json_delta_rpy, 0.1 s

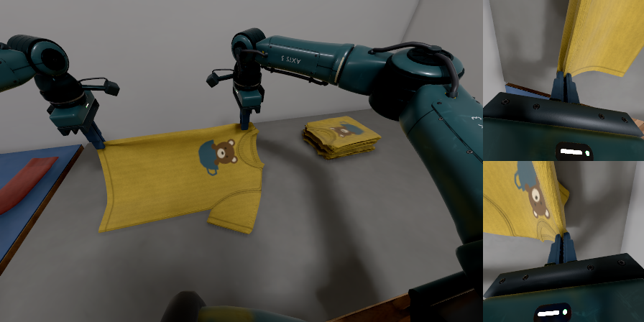R 608 -155 917, 16 0 -99, 99 0 16, 4. L 607 232 916, 16 0 -99, -99 0 -16, 3. Base. Head -14 39. Camera 113 -21 1194, 75 -19 -63, -25 -97 0

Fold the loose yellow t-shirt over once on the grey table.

{"right": {"position": {"x": 2.9, "y": 0.4, "z": 12.8}, "rotation": {"roll": 0.2, "pitch": -2.8, "yaw": 0.0}, "grip": 0.00}, "left": {"position": {"x": 2.9, "y": 0.4, "z": 13.1}, "rotation": {"roll": -0.1, "pitch": -2.3, "yaw": 0.0}, "grip": 0.00}}
